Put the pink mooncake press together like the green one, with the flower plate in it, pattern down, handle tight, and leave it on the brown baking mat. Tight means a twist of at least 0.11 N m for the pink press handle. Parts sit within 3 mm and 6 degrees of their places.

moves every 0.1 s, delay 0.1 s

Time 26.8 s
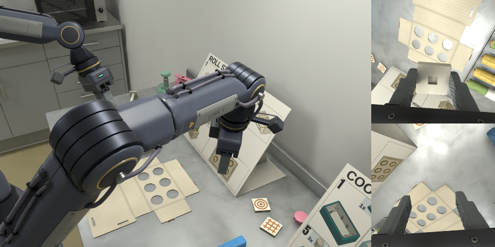C535 R521634394497598518481517403060e469567328 L447629435537591480443539572043e351555431

R522509490492497483500 L490515503504500508500
R523510491492497483500 L490516503504501508500
R522511491492496483500 L489517503505501508500
R523512491492496483500 L488516503505500508500
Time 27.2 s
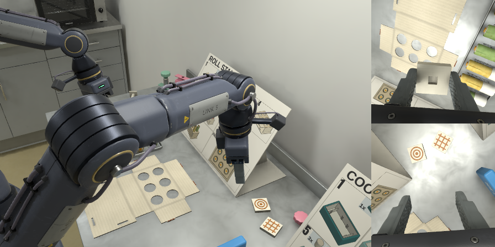C535 R531639390520598506488509401060e468566329 L443636437527595485440529575043e354555432

R524513492492497483500 L488515503505500508500
R528516495494500487500 L490515503504500507500
R531520499496503492500 L491516503504500507500
R535524501498506496500 L490516504504500508500
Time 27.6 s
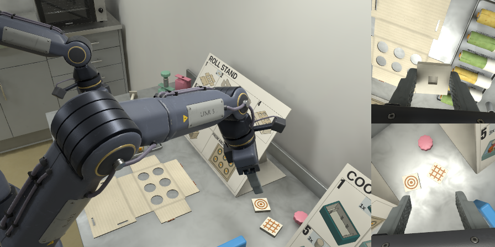C535 R542645387539592498492501400060e468567333 L439642438516598491437517576043e357555432

R536527502500508498500 L489515504504501508500
R537528504500508499500 L489515504505500508500
R535527505500507500500 L490515503505500507500
R526522504500505500500 L492511502503500506500
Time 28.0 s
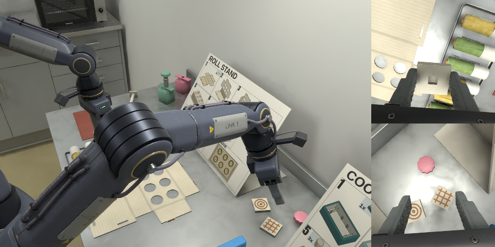C535 R558657389540591492482500402060e478577342 L435649440505600497436505577043e362555432

R517516503501503499500 L494506501502500504500
R508508501501502499500 L495502500
hold
hold
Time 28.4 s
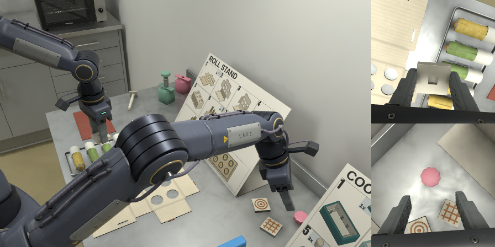C535 R564663390540591491477500403060e483585347 L433652440500600500436500577043e365556432

hold
R503503500500499500503
R506507499500497500500
R509512499500496500500
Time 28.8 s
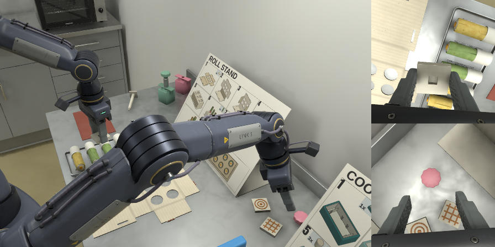C535 R565664390540591491478500402060e484586347 L433652440500600500436500577043e364556432

R510514499500496500500
R510517498500495500495
R509518497500495499493
R509519497500496499500
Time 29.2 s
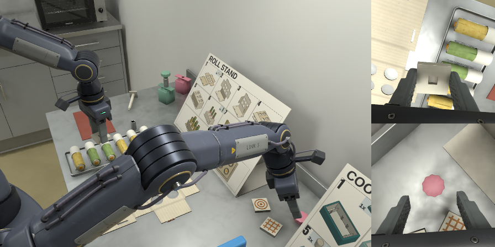C535 R570670389540591494485500401063e487591347 L433652440500600500436500577043e364556432

R509519498500496500500
R509519498
R508519498
R506514499
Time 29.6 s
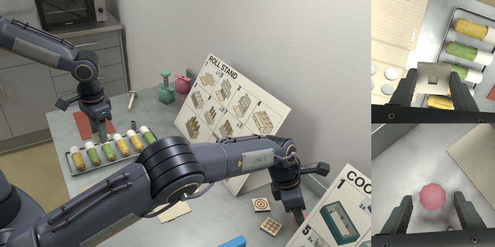C535 R574679388540591495489500401056e490596347 L433652440500600500436500577043e364556432

R504509499
R501504499
R499501500
hold
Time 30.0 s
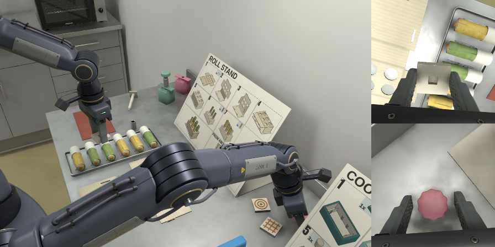C535 R575683388541591495489500401056e492600348 L433652440500600500436500577043e364556432

hold
R499499501500500500495
hold
R499499501
hold
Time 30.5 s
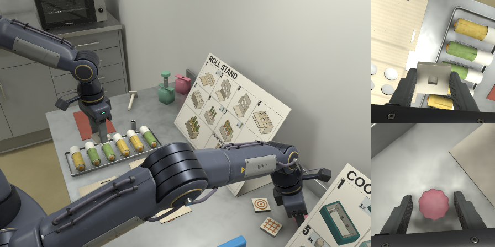C535 R575683388540591495489500401055e492601348 L433652440500600500436500577043e364556432

R499499500500500499495
hold
R499498500500500500495
hold
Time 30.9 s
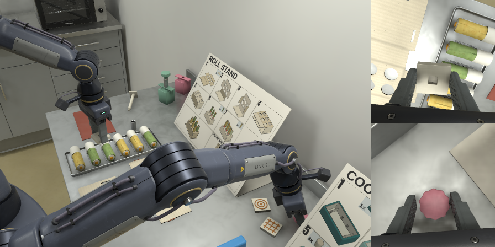C535 R575683389541591495489500401041e492600348 L433652440500600500436500577043e364556432

R499499499500500500495
hold
R499499499500500500495
hold
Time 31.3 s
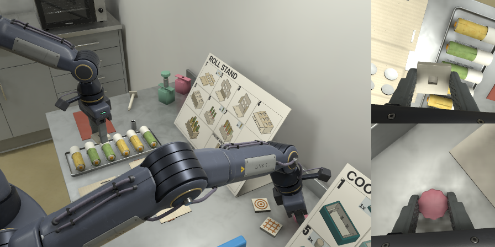C535 R575682388541591495489500401037e492600348 L433652440500600500436500577043e364556432

hold
R499499500500500500505
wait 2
R496488500
R492475501
R487463504
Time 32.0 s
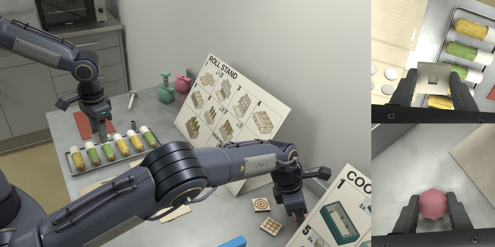C535 R575680389541591495489500401036e492600348 L433652440500600500436500577043e364556432

R482459506
R476460507
R471462507
R469462506500499500500
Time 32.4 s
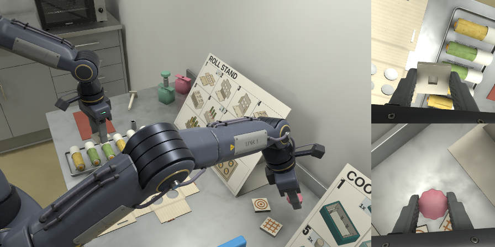C535 R567664391541591496489500401036e486589346 L433652440500600500436500577043e364556432

R470462504500498500500
R471461505500494500500
R472461506500490500500
R472463506500488501500
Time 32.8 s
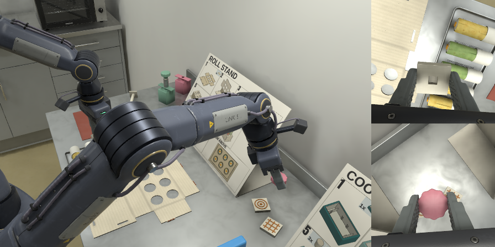C535 R555648394542591498495500400036e477577342 L433652440500600500436500577043e365556432

R472465505500488501500
R477471504500490500500
R484480502500493500500
R492490500
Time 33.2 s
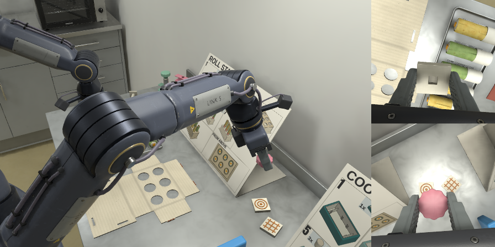C535 R545636396541591504510500401036e470569336 L433652440500600500436500577043e365556432

hold
hold
hold
hold
B500505497
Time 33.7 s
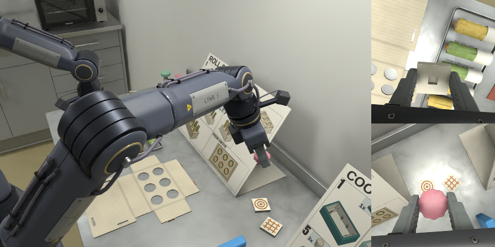C535 R544634396541591505512500401036e469568335 L433652440500600500436500577043e365556432

B499515491
B499527483
B499538476
B499547471
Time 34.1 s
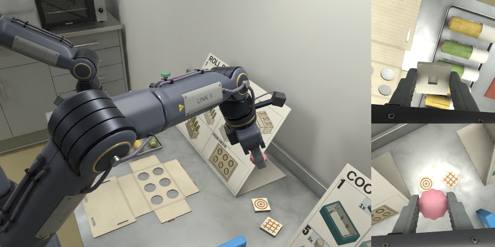C535 R541634395541591504508500400036e465568337 L431652444500600500439500579043e363556437

B499556466
B499561462
B499567458
B499569457
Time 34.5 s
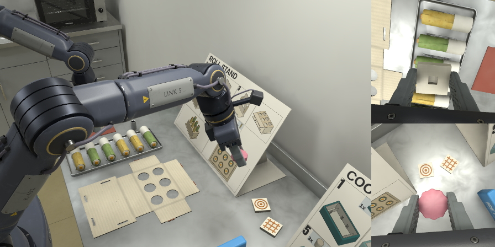C535 R529634397541591500498500400036e449568345 L425652456500600500447500585043e357556454

B499571456
B499571456
B499566459
B499561461
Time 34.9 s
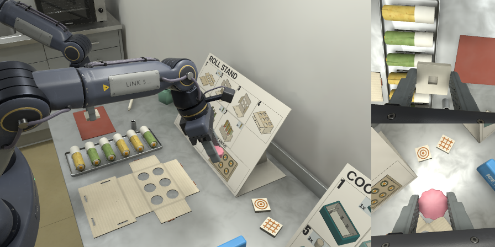C535 R515634400541591495486500401036e429568358 L419652472500600500458500591043e351556478

B498555466
B498547471
B499539476
B500528482
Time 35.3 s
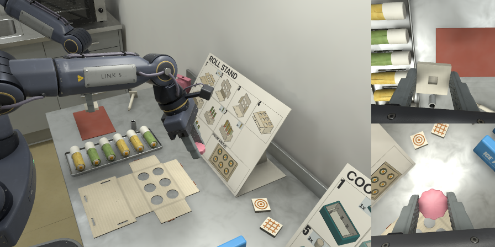C535 R505634403540591491477500403036e415568371 L416652484500600500467500594043e349556498

B499516490
hold
hold
B500501499
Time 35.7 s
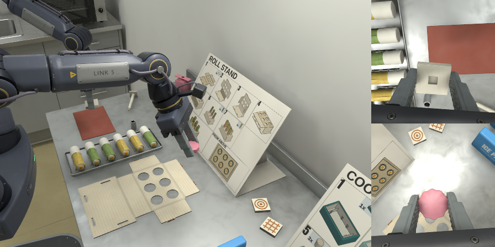C535 R502634404540591490474500403036e410568375 L415652487500600500469500595043e349556505

B500503498
B500504498
B500504498
B500505497
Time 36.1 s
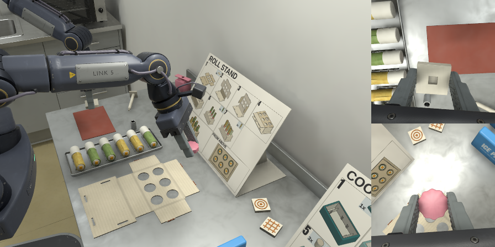C535 R502634405540591489474500404036e409568376 L415652488500600500470500595043e349556506

B500506496
B500507495
B500508495
B499509495
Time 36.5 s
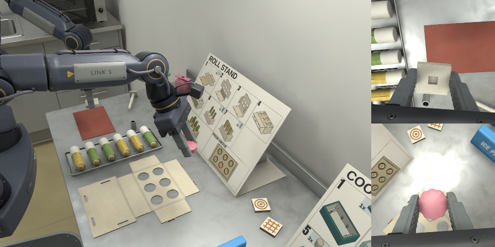C535 R501634405539591489472500404036e408568377 L415652489500600500471500596043e349556508

B499510494
B499510494
B500510494
B500510493
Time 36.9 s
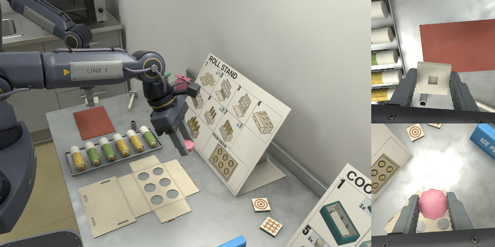C535 R499634406539591488471500404036e406568380 L415652491500600500472500596043e349556511

B500511493
B499511493
B499511493
B499511493
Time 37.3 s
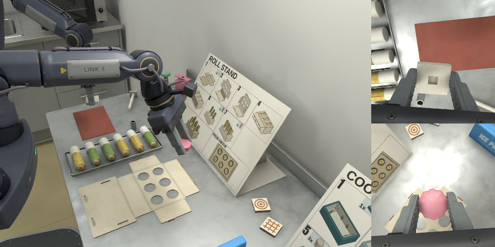C535 R497634407539591488469500405036e403568382 L415652494500600500474500597043e349556515

B500512493
B500512493
B500511493
B499510493
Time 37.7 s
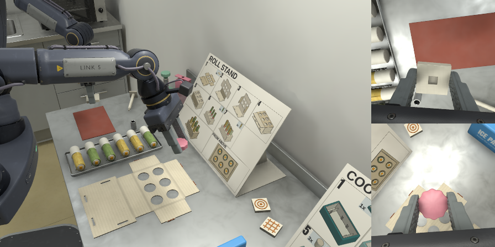C535 R495634408539591487467500406036e401568385 L414652497500600500476500597043e349556519

B499510493
B499510494
B500510495
B500509495
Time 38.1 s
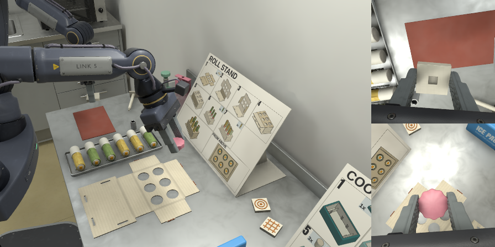C535 R493634408539591486466500406036e398568388 L414652498500600500478500598043e349556522

B500508495
B499507495
B499506496
B500506496
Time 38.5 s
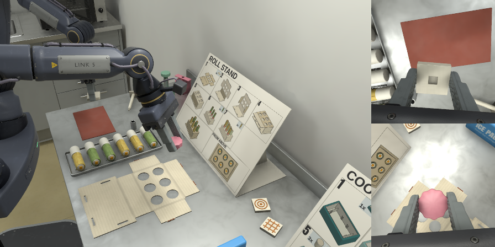C535 R492634409538591486464500407036e397568390 L414652501500600500479500598043e349556525

B500505497
B500504497
B500503498
hold
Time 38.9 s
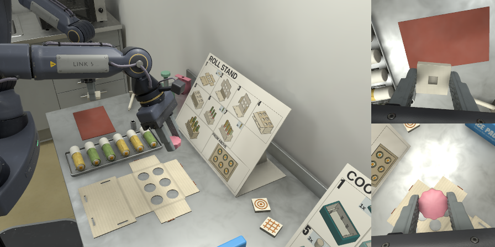C535 R491634410538591485463500407036e396568392 L414652502500600500480500598043e350556527

B500501500
hold
hold
hold
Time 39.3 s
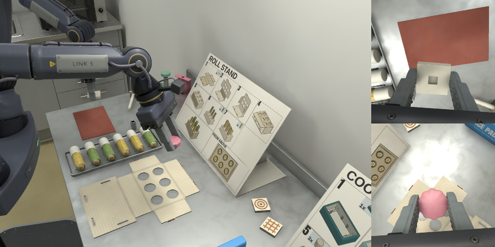C535 R490634410538591485463500407036e395568392 L414652502500600500481500598043e350556528

hold
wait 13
L498508501
L497517501
L495527502
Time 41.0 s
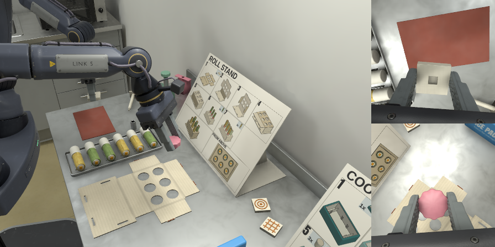C535 R490634410538591485463500407036e395568392 L414654502500600500480500598043e350556528

L494532502
L494536503
L495536504
L494536505
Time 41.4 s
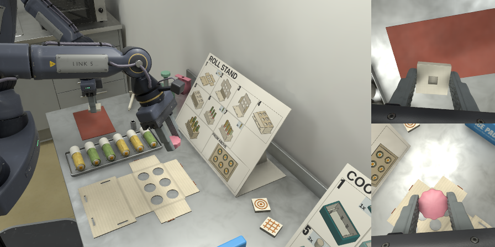C535 R490634410538591485463500407036e395568392 L412668503500600500481500598043e356557526

L494533504
L496526502
L498517501
L499508500
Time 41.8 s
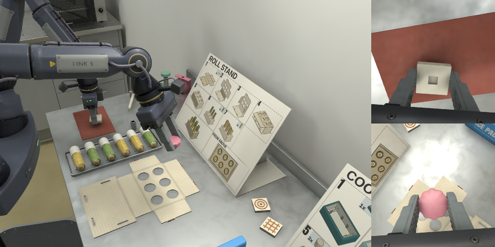C535 R490634410538591485463500407036e395568392 L411680505500600500480500598043e364561525

hold
hold
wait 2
L500500499
L500502499
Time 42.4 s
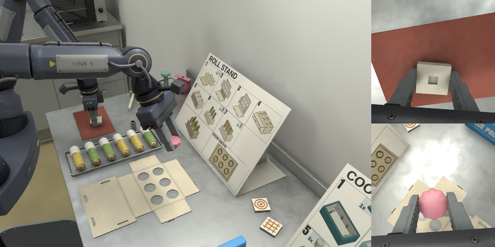C535 R490634410538591485463500407036e395568392 L410682505500600500480500598043e366561524

L500504499
L500504500
hold
hold
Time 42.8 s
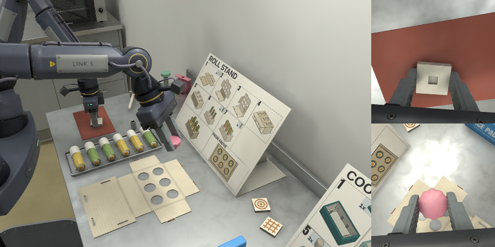C535 R490634410538591485463500407036e395568392 L411683504500600500480500598043e368562524

hold
hold
L499500500500501500515
hold
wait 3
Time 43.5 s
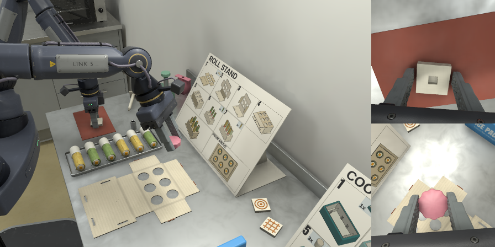C535 R490634410538591485463500407036e395568392 L411683504500600500481500598058e368562524

hold
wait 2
L500488501501502500500
L501477502502505502493
L503475502504510504500
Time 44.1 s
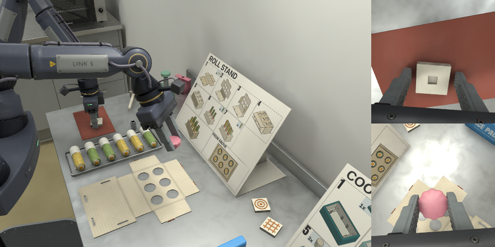C535 R491634410538591485463500407036e395568392 L411682504499600501482499598058e367562524

L503480504505514506500
L503485505506516507504
L503488506506515507500
L503489507506515507493
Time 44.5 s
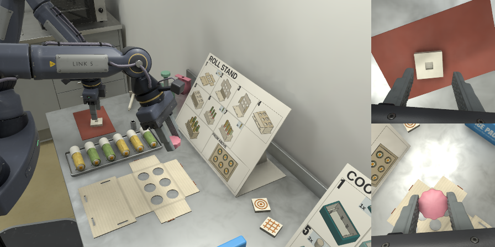C535 R490634410538591485463500407036e395568392 L412673506493599508500492600051e365561524

L504489508506516506500
L505490508506516506500
L505491508506516507500
L506493508506516507496
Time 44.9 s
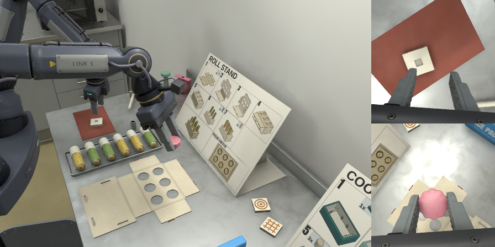C535 R490634410538591485463500407036e395568392 L414669509487597518523485596044e367562523

L506494509506516507500
L507495509506516506500
L508495509506516506500
L508496510506516507500
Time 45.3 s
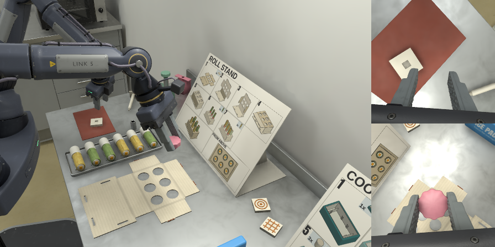C535 R490634410538591485463500407036e395568392 L417666512483594530546481587040e371563521

L508497511506516507496
L508497511506516506500
L509497512506516506500
L509498512506516506500
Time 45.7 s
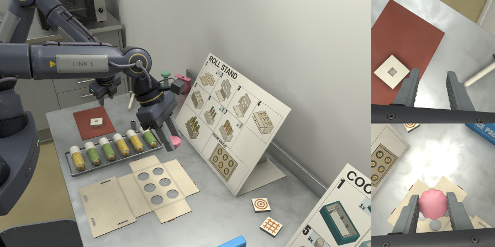C535 R490634410538591485463500407036e395568392 L421665516482589542566480572036e375566519

L509499513506516507500
L509499513506516507500
L509500514506516506500
L510501516506516506500
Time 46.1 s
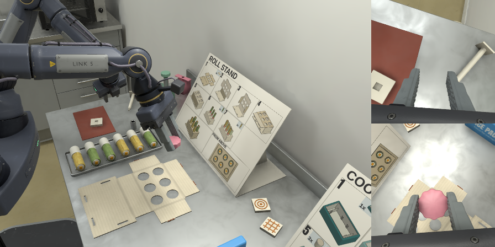C535 R490634410538591485463500407036e395568392 L425665521484584553583482553036e378568517

L511502517506516506500
L512503517506516507500
L512504517506516506500
L512504518506515506500
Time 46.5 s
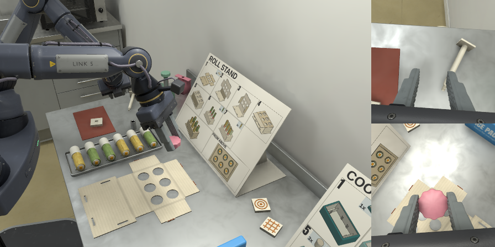C535 R490634410538591485463500407036e395568392 L430665528490577563594487531036e381570517

L513504519506515506500
L514506520506516507500
L512508518505516506500
L509506514504512504500
